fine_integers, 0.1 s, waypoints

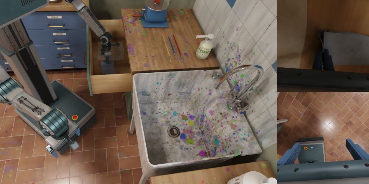R 599 -239 963, 0 0 -100, 0 -100 0, 110. L 199 458 615, 16 -14 -98, 74 -63 22, 3. Camera 949 -345 1795, -27 51 -82, 80 59 10
59899,-23889,96325,31396,-2,-29,11000,19910,45840,61543,26697,12326,1347,279

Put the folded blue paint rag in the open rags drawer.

59848,-23933,96292,31400,-6,-18,11000,19773,45822,61351,26738,12339,1323,0
